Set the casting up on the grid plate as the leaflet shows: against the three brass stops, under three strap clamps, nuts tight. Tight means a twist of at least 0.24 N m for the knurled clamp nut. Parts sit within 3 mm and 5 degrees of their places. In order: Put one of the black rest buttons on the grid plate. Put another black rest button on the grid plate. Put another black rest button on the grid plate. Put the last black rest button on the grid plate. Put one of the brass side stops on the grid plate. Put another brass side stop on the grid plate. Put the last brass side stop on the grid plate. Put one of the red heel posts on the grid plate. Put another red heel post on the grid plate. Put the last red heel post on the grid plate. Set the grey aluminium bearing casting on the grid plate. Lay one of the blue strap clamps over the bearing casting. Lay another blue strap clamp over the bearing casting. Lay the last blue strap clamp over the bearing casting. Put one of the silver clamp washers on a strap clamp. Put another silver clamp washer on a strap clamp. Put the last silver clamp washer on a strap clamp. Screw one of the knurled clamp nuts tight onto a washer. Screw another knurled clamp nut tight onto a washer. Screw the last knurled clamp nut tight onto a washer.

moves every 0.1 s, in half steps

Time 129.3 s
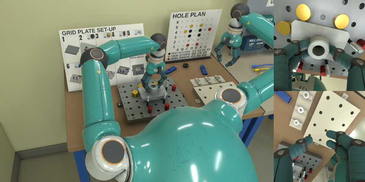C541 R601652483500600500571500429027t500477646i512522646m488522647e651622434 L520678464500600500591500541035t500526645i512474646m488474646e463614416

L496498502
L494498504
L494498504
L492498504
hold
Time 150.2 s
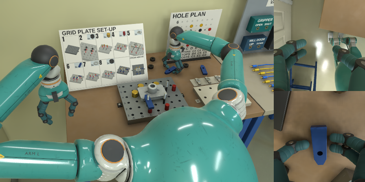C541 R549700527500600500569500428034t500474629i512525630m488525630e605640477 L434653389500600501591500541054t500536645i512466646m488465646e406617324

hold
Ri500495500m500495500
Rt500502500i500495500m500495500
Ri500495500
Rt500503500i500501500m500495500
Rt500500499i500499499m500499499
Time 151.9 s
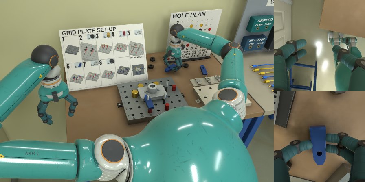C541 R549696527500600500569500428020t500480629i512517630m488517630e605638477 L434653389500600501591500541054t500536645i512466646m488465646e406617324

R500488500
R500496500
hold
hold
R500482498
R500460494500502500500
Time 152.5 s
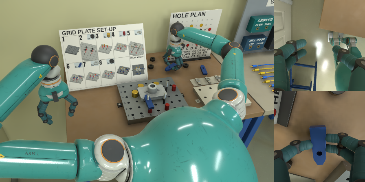C541 R549694527500600500569500428020t500480629i512517630m488517630e605637477 L434653389500600501591500541054t500536645i512466646m488465646e406617324

R496440484500504500500e506472494
R495432468500508500500e510468494
R491434446500514500500e518468488
R489444430500520500500e526470485
R488462416498524500500
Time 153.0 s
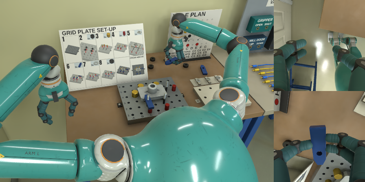C541 R547678516500600501561501421020t500480629i512517630m488517630e610629474 L434653389500600501591500541054t500536645i512466646m488465646e406616324

R486478410498524500500
R486490406498524500500
R486494404498526500500
R484498404500526500500
R484500406500526500500
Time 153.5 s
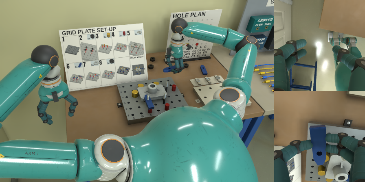C541 R544674490500600501541501409020t500480629i512517630m488517630e616626471 L434653389500600501591500541054t500536645i512466646m488465646e406617324

R486500414498524500500
R488498426498520500500
R491502450498514500500
R495506472498508500500
R498506488
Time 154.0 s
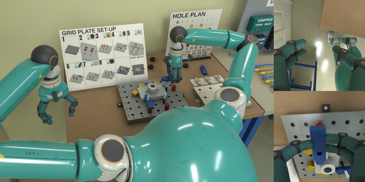C541 R541675473500600501525500403020t500480629i512517630m488517630e616625470 L434653389500600501591500541054t500536645i512466646m488465646e406617324

R500502496
hold
hold
R500502500
R498506500
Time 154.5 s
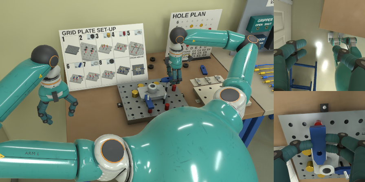C541 R541676473500600500525500403020t500480629i512517630m488517630e616625470 L434653389500600501591500541054t500536645i512466646m488465646e406617324

R498510500
R500510500
R500506500
hold
hold
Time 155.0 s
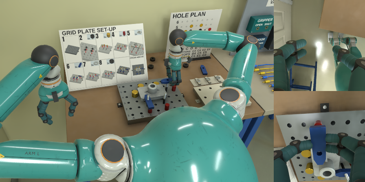C541 R541678473500600500525500403020t500480629i512517630m488517630e616626471 L434653389500600501591500541054t500536645i512466646m488465646e406617324

R500512500e504498498
R500526500e506500498
R500526500
R500522500
R502520500
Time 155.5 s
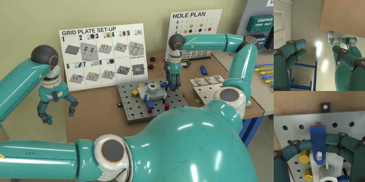C541 R541684473500600500525500403020t500480629i512517630m488517630e616627471 L434653389500600501591500541054t500536645i512466646m488465646e406617324

R500514500
R500506500
hold
hold
Rt500508496i500493497m500493497
R500498500500502500500t500503499i500497499m500498499
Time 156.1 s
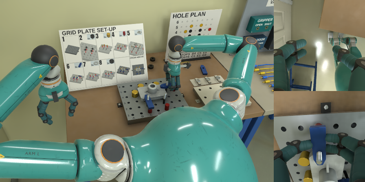C541 R541685473500600500525500403021t500480629i512517630m488517630e617628471 L434653389500600501591500541054t500536645i512466646m488465646e406617324

Rt500499500i500501500m500501500
Rt500498500i500502500m500502500
Rt500497500i500503500m500503500
R500496500t500496500i500504500m500504500
R500482500t500493500i500508500m500507500
R504470504500496500500t500495500
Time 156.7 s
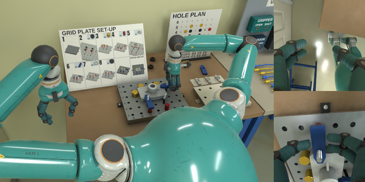C541 R541683473500600500524500403031t500474629i512522631m488523631e616627471 L434653389500600501591500541054t500536645i512466646m488465646e406617324

R523474525500482500500
R545484547500468500500i500502500
R559494563498458500500m500501500
R567500569498454500500t500501500
R568500571500452500500
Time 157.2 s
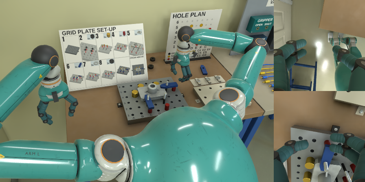C541 R553680486500600499552499415039t500471629i512527631m488527631e626626465 L434653389500600501591500541054t500536645i512466646m488465646e406617324

R568500571502450500500
R568500573500450500500
R568500573500450500500
R568500571500450500500
R566502571502452500500
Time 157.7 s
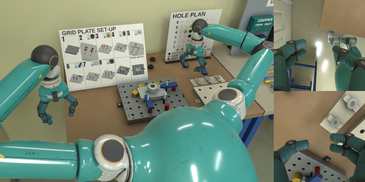C541 R572680506500600499585500448038t500472629i512527631m488527631e632627461 L434653389500600501591500541054t500536645i512466646m488465646e406617324

R566504571502452500500
R568506571500450500500e496502504
R566514571500450500500e490504510
R563522569502454500500e488508512
R553538555502462498500
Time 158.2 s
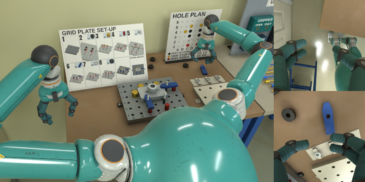C541 R590683526499600499599501490038t500472629i512527631m488527631e630629462 L434653389500600501591500541054t500536645i512466646m488465646e406617324

R537548541502472500500
R520546522502484500500
R506534508
R500518500500498498500
hold
